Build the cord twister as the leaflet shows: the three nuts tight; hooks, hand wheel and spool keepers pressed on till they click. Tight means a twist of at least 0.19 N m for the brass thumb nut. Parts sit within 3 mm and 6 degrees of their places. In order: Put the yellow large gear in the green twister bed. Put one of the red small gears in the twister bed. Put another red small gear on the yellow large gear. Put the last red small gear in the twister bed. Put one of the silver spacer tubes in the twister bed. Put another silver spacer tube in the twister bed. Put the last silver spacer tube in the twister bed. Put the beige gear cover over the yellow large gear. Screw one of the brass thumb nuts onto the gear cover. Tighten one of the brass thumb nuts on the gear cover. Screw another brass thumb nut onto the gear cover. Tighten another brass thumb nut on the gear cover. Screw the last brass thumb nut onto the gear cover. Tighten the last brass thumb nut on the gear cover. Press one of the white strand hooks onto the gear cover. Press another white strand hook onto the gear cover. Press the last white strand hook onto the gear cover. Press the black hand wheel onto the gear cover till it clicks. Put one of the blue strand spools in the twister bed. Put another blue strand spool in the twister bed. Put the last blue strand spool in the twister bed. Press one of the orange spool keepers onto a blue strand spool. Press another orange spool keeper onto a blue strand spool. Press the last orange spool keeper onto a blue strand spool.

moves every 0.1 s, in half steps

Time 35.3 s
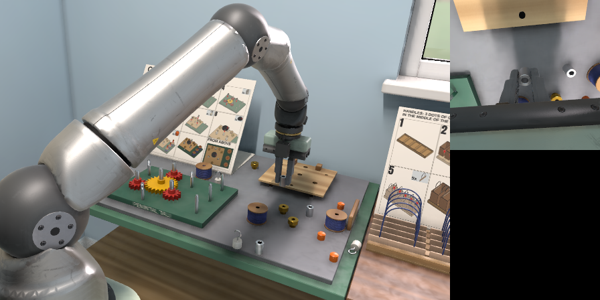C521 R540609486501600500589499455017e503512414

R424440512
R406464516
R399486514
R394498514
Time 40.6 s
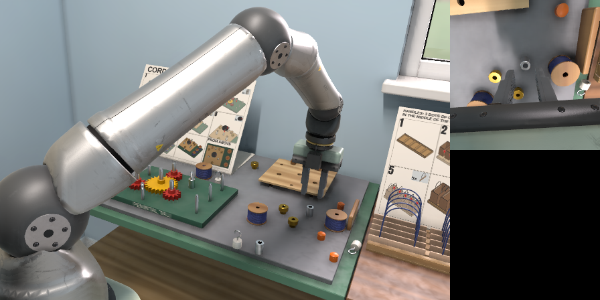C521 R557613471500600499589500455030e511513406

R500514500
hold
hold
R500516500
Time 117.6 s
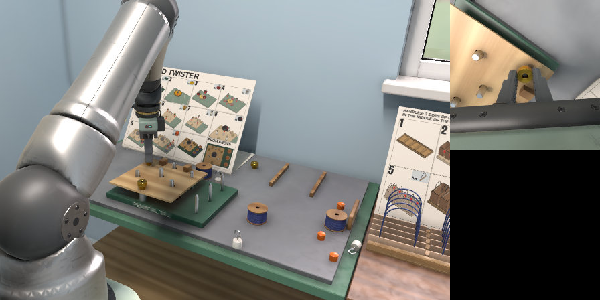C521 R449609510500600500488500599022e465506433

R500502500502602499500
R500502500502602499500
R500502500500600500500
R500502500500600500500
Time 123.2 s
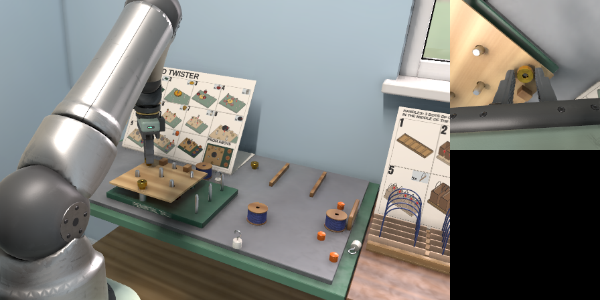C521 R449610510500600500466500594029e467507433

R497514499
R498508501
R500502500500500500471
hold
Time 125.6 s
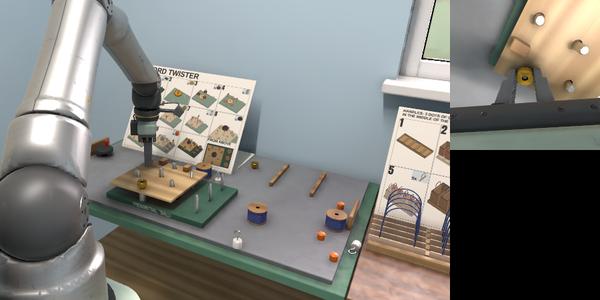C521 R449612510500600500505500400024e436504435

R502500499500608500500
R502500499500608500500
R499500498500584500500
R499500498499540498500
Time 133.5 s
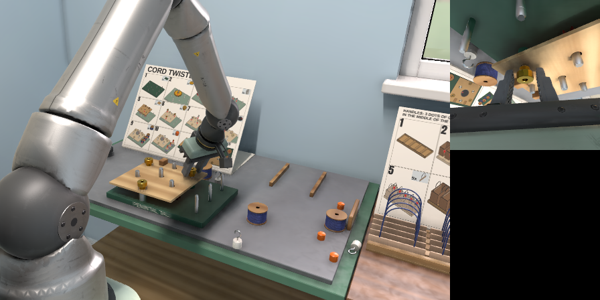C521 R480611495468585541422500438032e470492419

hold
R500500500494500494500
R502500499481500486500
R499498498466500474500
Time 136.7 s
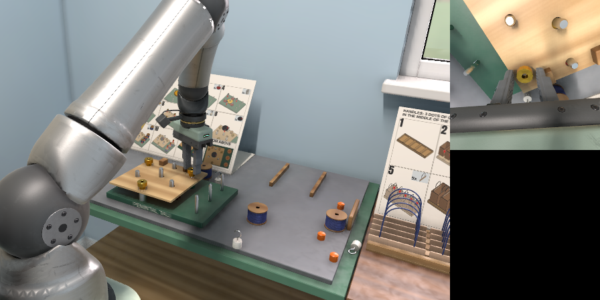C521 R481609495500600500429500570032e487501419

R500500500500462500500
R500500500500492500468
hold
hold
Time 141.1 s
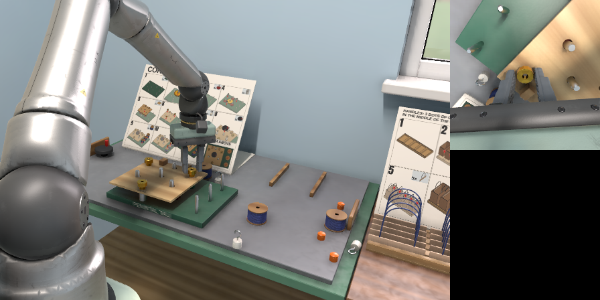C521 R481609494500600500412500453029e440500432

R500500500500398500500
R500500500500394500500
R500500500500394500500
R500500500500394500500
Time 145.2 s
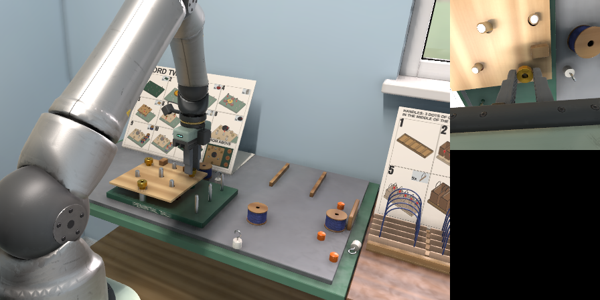C521 R481609494500600500558500581024e474497422

R500500500500602500500
R500500500500600500500
R501500502500600500500
R501500502500602500500
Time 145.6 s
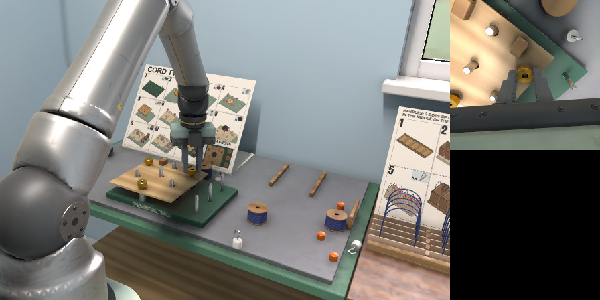C521 R481609494500600500599500516024e467496424

R501500502500600500500
R501500502500600500500
R501500502500600500500
R501500502500600500500
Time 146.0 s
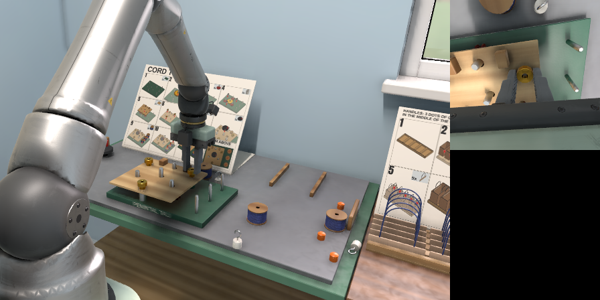C521 R481610494500600500581500442023e460495426

R501500502502602499500
R501500502501602497500
R501500502500600500500
R501500502500600500500
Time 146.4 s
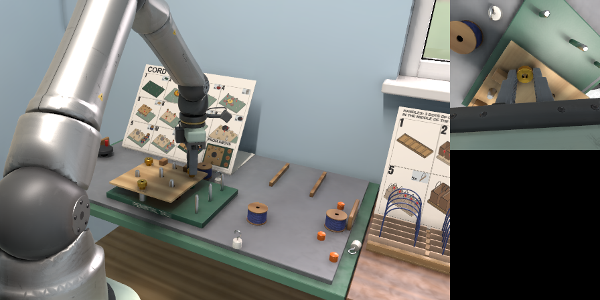C521 R481610494500600500516500401023e453496428

R501500502500600500500
R501500502500602500500
R503500501499602498500
R502500499499600498500
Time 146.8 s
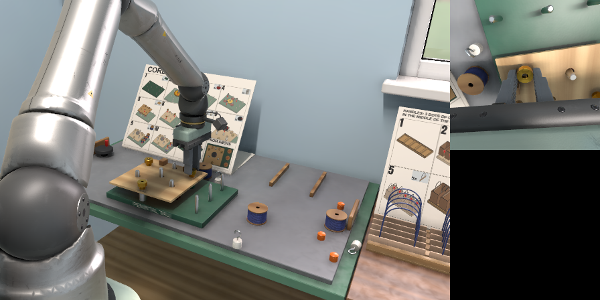C521 R481610494500600500441500419023e445498430

R500500500502600499500
R500500500502602499500
R500502500500600500500
R500500500500578500500
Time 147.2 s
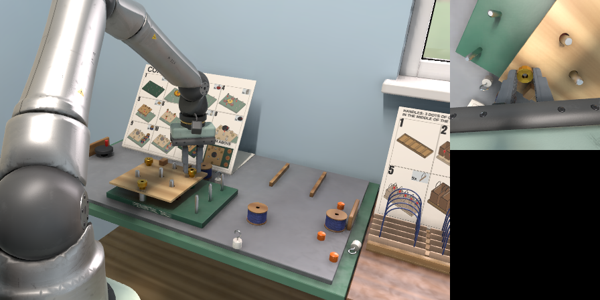C521 R481610494500600501402500481023e438500432

R500500500499536498500
hold
hold
R500500500500498500515
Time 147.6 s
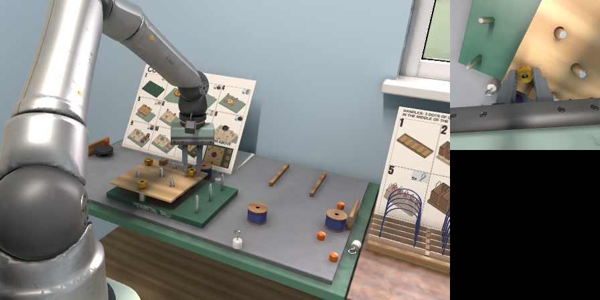C521 R481610494500600500400500490023e436501433

R500500500500500500506
R500500500500500500500
hold
R500500500500496500500
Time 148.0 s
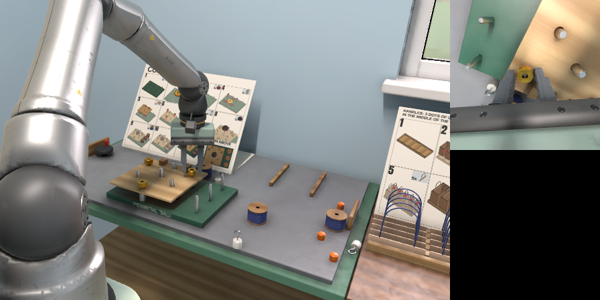C521 R481610495500600500401500490029e436501433

R500500500500484500500
R500498500500466500500
R500498500500436500500
R502500499500408500500
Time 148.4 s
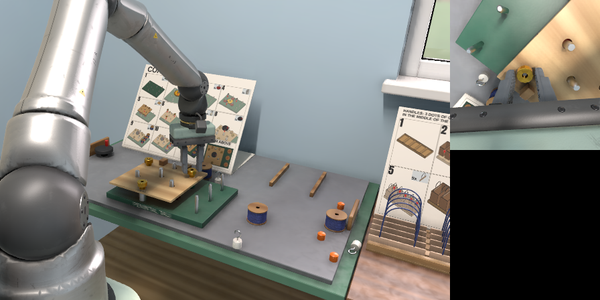C521 R481609494500600500412500453029e439500432

R502500499500396500500
R500500500500394500500
R498500501500394500500
R500500500500394500500
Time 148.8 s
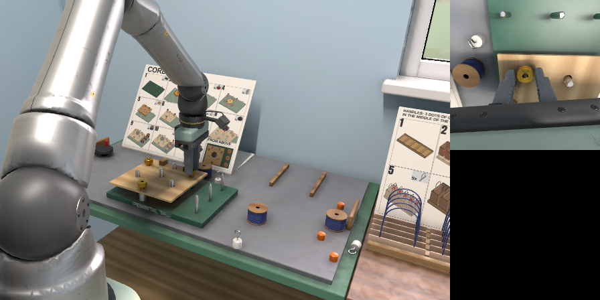C521 R481609495500600500475501403029e447497430

R500500500500394500500
R500500500498394501500
R500500500498396501500
R500500500500396500500
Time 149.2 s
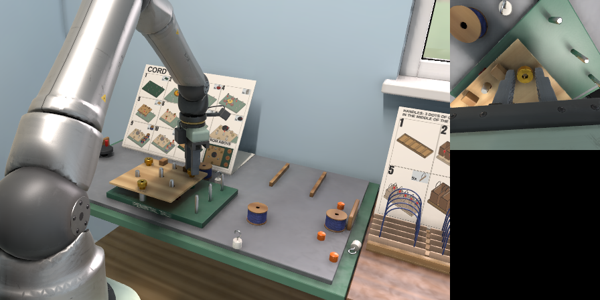C521 R481610495500600500553500415029e455496428

R500500500500394500500
R500500500500394500500
R500500500500394500500
R500500500500394500500
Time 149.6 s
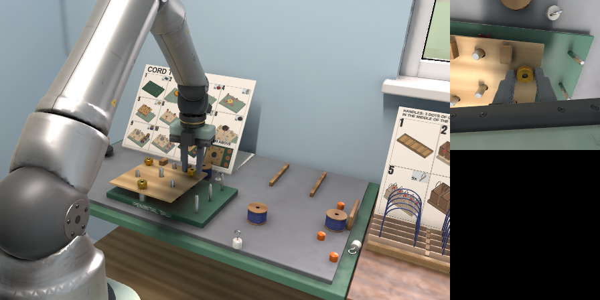C521 R481609495500600500598500482029e462495425

R500500500500394500500
R500500500500396500500
R500500500500396500500
R500500500500394500500
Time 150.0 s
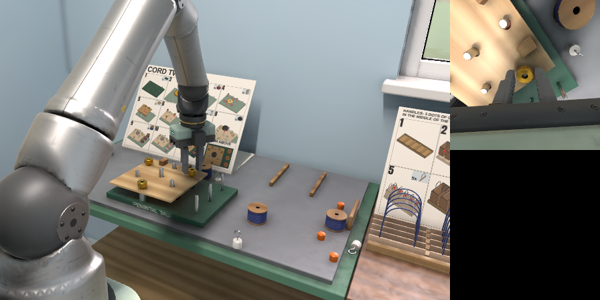C521 R481609495500600501580500560029e470496423

R500500500500394500500
R500500500499394498500
R500500500500394500500
R500502500500394500500
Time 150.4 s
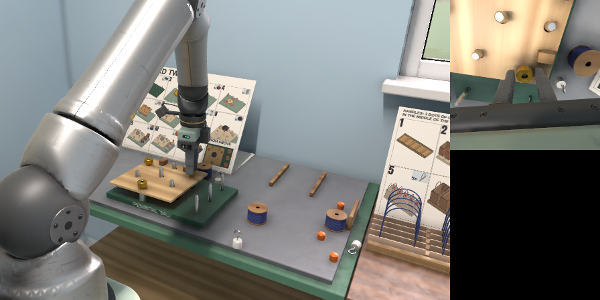C521 R481609495500600500510500599029e478498421

R502500499500394500500
R500500500500394500500
R500500500500396500500
R500500500500402500500
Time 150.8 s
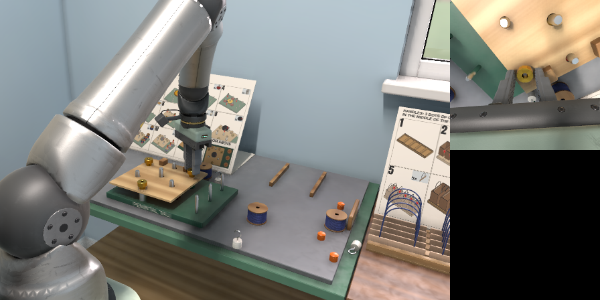C521 R481609495500600500435500576029e486501419

R500500500500440500500
R500502500500482500500
R498500501500498500500
hold
hold
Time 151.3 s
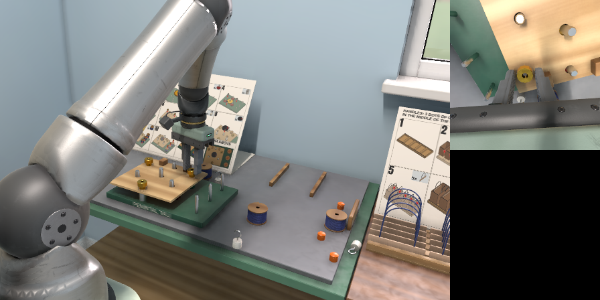C521 R481609495500600500423500563029e488502419

R500500500500500500471
hold
hold
hold
R500500500500508500500
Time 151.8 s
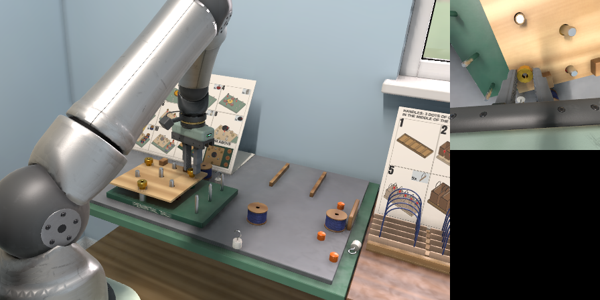C521 R481609495500600500422500563023e488502419

R500500500500544500500
R500500500500582500500
R500500500500598500500
R500500500500600500500
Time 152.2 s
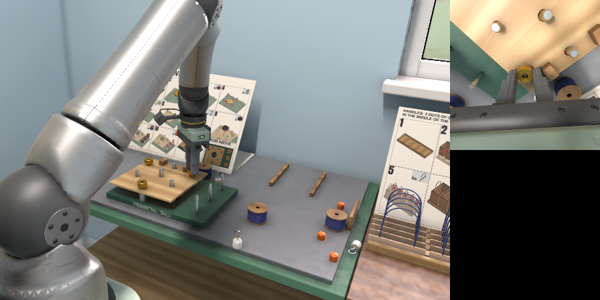C521 R481610494500600500465500594023e483500420

R500500500500600500500
R500500500500602500500
R500500500500602500500
R500500500500600500500
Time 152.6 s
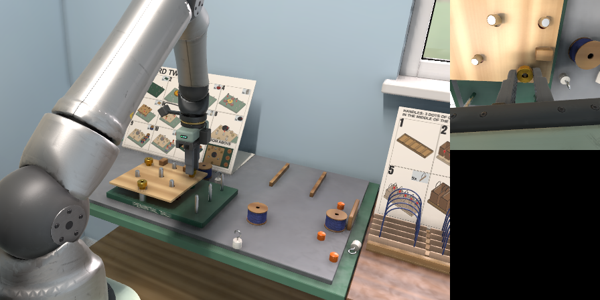C521 R481610494500600500542500591023e476497422

R500500500499600498500
R500500500499600498500
R500500500500602500500
R501500502500602500500
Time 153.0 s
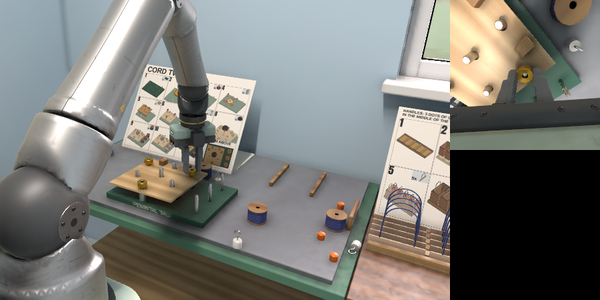C521 R481610494500600500594500535023e468496424

R501500502500600500500
R501500502500600500500
R501500502502600499500
R501500502502600499500
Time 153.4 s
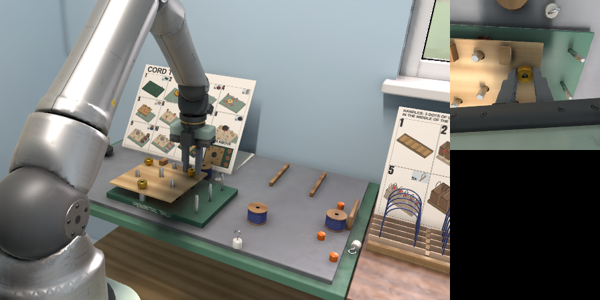C521 R481610494500600500591500459023e461495426

R500500500500602500500
R500500500500602500500
R500500500500600500500
R500500500500600500500
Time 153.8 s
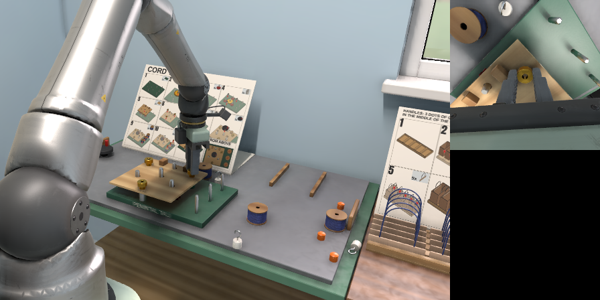C521 R481610495500600500535500406022e454496428

R500500500500600500500
R500500500500600500500
R500500500500602500500
R498500501500602500500
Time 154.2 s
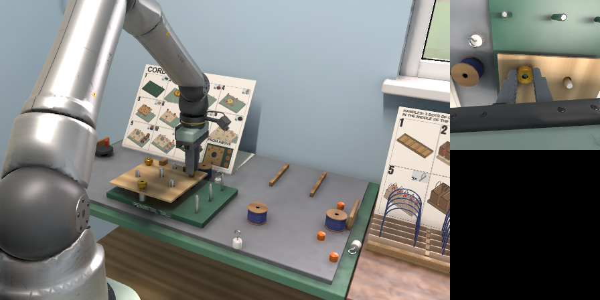C521 R481610494500600500458500409022e447497430

R498500501500600500500
R498500501500600500500
R501502502500602500500
R501500502500594500500
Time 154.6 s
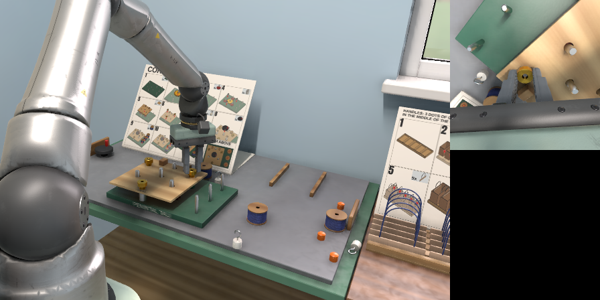C521 R481610494500600500406500465022e439500432

R501500502499556498500
R501500502499518498500
hold
hold
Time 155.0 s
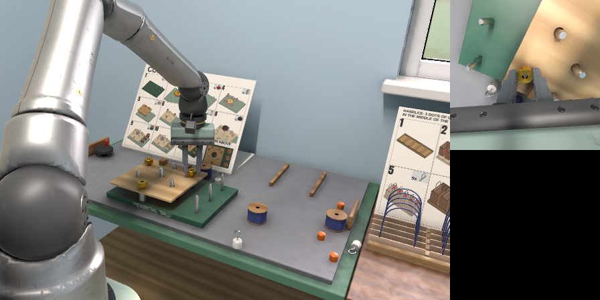C521 R481610494500600500400500491022e437501433

R501500502502498499514
R501500502502498499507
hold
R500502500
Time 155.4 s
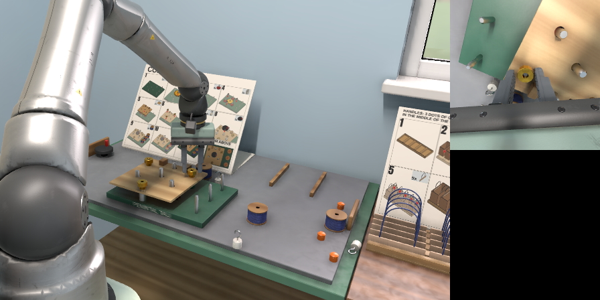C521 R481610495500600500400500490029e437501433

R500502500500498500500
R500500500500484500500
R500498500500464500500
R500498500500434500500
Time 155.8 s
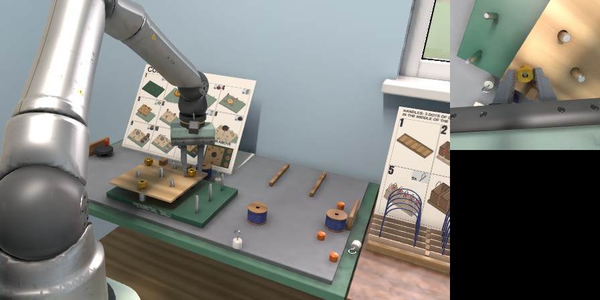C521 R481610495500600500403501476029e438500432

R502500499500408500500
R500500500498396501500
R500500500498394501500
R500500500500392500500
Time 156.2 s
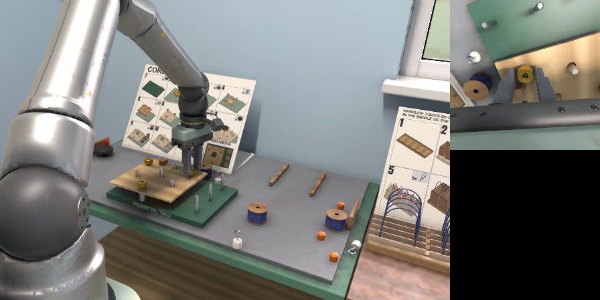C521 R481610495500600500446500416029e445498430

R500498500500392500500
R500498500500394500500
R500500500500394500500
R500500500500394500500
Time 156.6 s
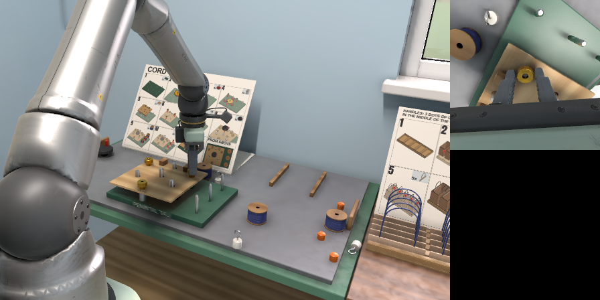C521 R481609495501600500527500404029e453496428

R499500498498394501500
R500500500498394501500
R500500500500392500500
R500500500500392500500
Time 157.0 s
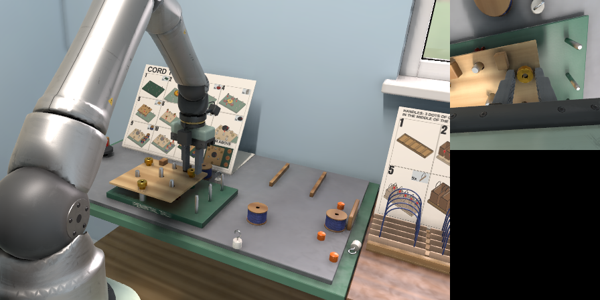C521 R481610495500600500589500455029e461495426

R500500500500394500500
R500502500500394500500
R500502500500394500500
R500500500500394500500
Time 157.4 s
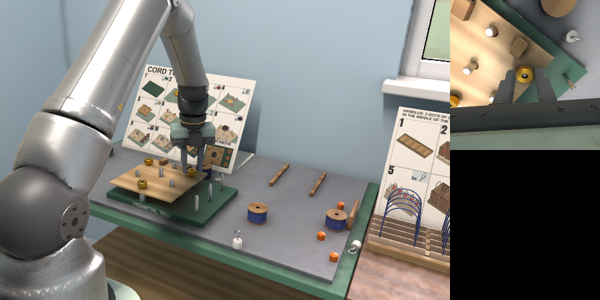C521 R481610495500600500593500535029e469496424

R500500500500394500500
R500500500500394500500
R500500500500394500500e526508492
R500500500500392500500
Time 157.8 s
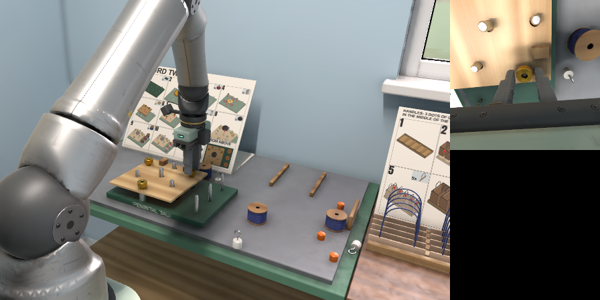C521 R481610495500600500537500593029e476497422

R500502500500400500500
R502508499500440500500
R500514500
R498512501500498500500
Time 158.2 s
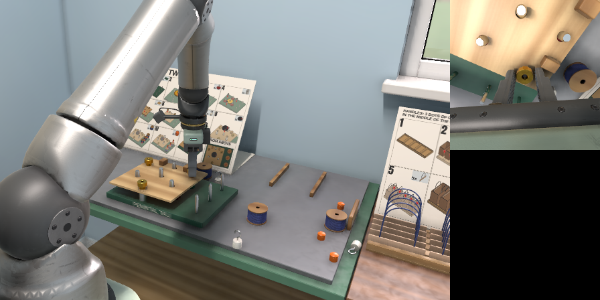C521 R481611495500600500490500599029e480499421

hold
hold
R500500500500500500471
hold
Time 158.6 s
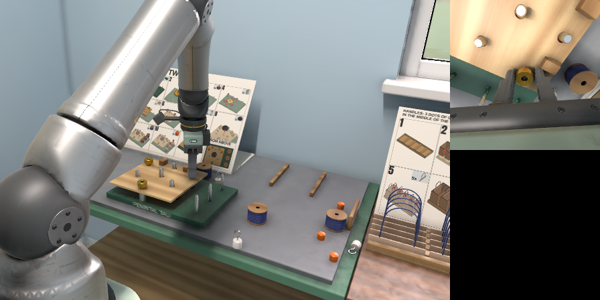C521 R481612495500600500490500599028e480500421

hold
R500500500
R500500500500508500500
R500500500500546500500
